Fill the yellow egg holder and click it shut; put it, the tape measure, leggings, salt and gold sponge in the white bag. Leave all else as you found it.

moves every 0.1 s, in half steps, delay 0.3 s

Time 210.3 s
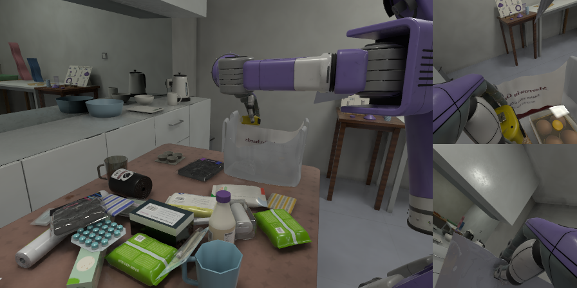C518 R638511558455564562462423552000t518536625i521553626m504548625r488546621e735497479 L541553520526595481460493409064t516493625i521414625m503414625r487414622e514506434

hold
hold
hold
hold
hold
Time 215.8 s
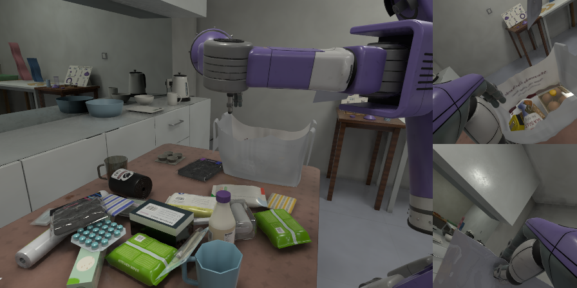C518 R637510557454564562462423551000t518537625i521553626m505547625r488546621e735497479 L513533483513599507459512410083t515502625i521404625m503404625r487404622e504499387

L493462542514516501500
L498486515
hold
L500498500
hold
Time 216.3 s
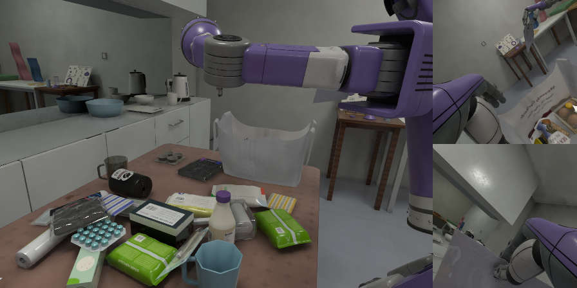C518 R637511558454564562462423551000t519537625i521553626m505547625r488546621e735497479 L510521494515597521444526421083t515502625i521404625m503404625r487404622e503497397

hold
hold
hold
B500499501
B500498502
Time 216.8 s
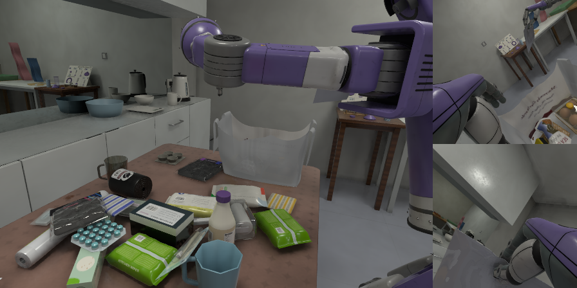C518 R638511557454564562462423551000t519537625i521553626m505547625r488546621e735497479 L510520494515597521444526421083t515502625i521404625m503404625r487404622e503497397

B500496505
B501493507
B501491509
B501489510
B500488513
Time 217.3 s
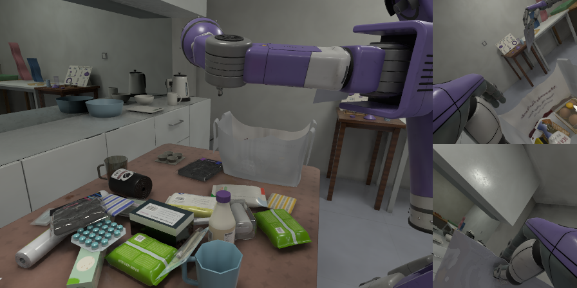C518 R637511558454564561461423551000t519537625i521553626m505547625r488546621e735497480 L510520493515597521445526420083t515502625i521404625m503404625r487404622e504497397

B501486515
B501484518
B501481519
B501479521
B502478523
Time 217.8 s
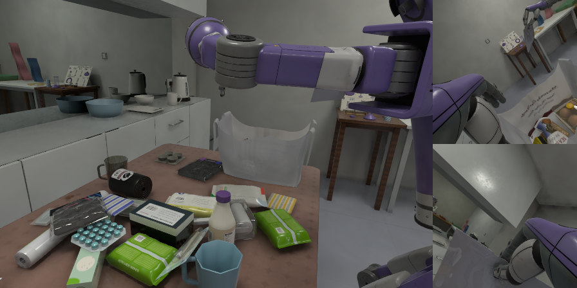C518 R635511562451564559459423549000t519537625i521553626m505547625r488546621e737497489 L511520490513597522449526418083t515502625i521404625m503404625r487404622e511497394

B502477525
B502475527
B502473528
B503471529
B503470531
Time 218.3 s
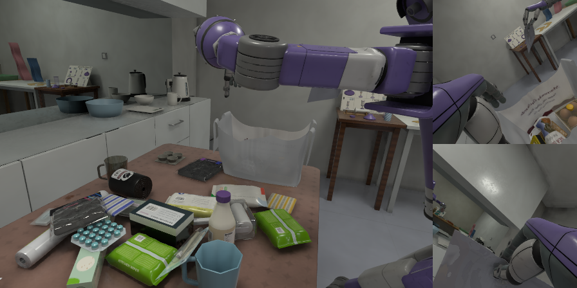C518 R632511567446564555455423546000t519537625i521553626m505547625r488546621e739497501 L514520487512597523456526414083t515502625i521404625m503404625r487404622e520497391

B503469532
B503467535
B503466535
B503465537
B503464538
